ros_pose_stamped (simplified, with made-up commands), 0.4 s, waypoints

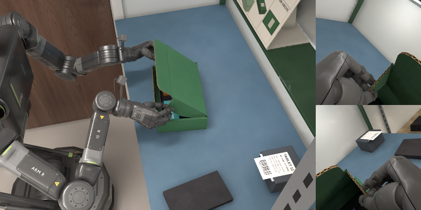R 571 -66 134, 72 51 -47, 58 -82 0, 6, tips 16 36 124, 20 59 128, 4 54 126, -12 52 121, -27 50 109. L 583 198 128, 86 -35 -36, -38 -92 0, 1, tips 15 -37 124, 22 -55 127, 4 -51 126, -12 -51 121, -28 -49 109. Base. Camera 524 -766 1036, 1 62 -78, 100 -7 -4
right_pose: {position: {x: 0.5711, y: -0.0664, z: 0.1337}, orientation: {x: -0.816, y: -0.258, z: -0.492, w: 0.156}}
right_gripper: {position: 0.0056}
right_thumb: {thumb_x: 0.0157, thumb_y: 0.0362, thumb_z: 0.1245}
right_index: {index_x: 0.0200, index_y: 0.0593, index_z: 0.1278}
right_middle: {middle_x: 0.0038, middle_y: 0.0541, middle_z: 0.1255}
right_ring: {ring_x: -0.0120, ring_y: 0.0522, ring_z: 0.1211}
right_little: {little_x: -0.0275, little_y: 0.0500, little_z: 0.1095}
left_pose: {position: {x: 0.5833, y: 0.1980, z: 0.1275}, orientation: {x: 0.810, y: -0.160, z: 0.553, w: 0.109}}
left_gripper: {position: 0.0010}
left_thumb: {thumb_x: 0.0151, thumb_y: -0.0373, thumb_z: 0.1244}
left_index: {index_x: 0.0219, index_y: -0.0552, index_z: 0.1268}
left_middle: {middle_x: 0.0043, middle_y: -0.0515, middle_z: 0.1256}
left_ring: {ring_x: -0.0120, ring_y: -0.0512, ring_z: 0.1211}
left_little: {little_x: -0.0279, little_y: -0.0486, little_z: 0.1091}
base: {forward: 0.0000, left: 0.0000, turn_left: 0.000}

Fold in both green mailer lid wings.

right_pose: {position: {x: 0.5612, y: -0.0726, z: 0.1365}, orientation: {x: -0.800, y: -0.385, z: -0.414, w: 0.199}}
right_gripper: {position: 0.0148}
right_thumb: {thumb_x: 0.0153, thumb_y: 0.0299, thumb_z: 0.1242}
right_index: {index_x: 0.0201, index_y: 0.0651, index_z: 0.1251}
right_middle: {middle_x: 0.0038, middle_y: 0.0604, middle_z: 0.1251}
right_ring: {ring_x: -0.0120, ring_y: 0.0599, ring_z: 0.1210}
right_little: {little_x: -0.0274, little_y: 0.0602, little_z: 0.1094}
left_pose: {position: {x: 0.5855, y: 0.1951, z: 0.1240}, orientation: {x: 0.812, y: -0.165, z: 0.548, w: 0.112}}
left_gripper: {position: 0.0000}
left_thumb: {thumb_x: 0.0149, thumb_y: -0.0486, thumb_z: 0.1209}
left_index: {index_x: 0.0202, index_y: -0.0428, index_z: 0.1223}
left_middle: {middle_x: 0.0043, middle_y: -0.0494, middle_z: 0.1246}
left_ring: {ring_x: -0.0120, ring_y: -0.0510, ring_z: 0.1210}
left_little: {little_x: -0.0280, little_y: -0.0493, little_z: 0.1091}
base: {forward: -0.0001, left: -0.0001, turn_left: -0.001}
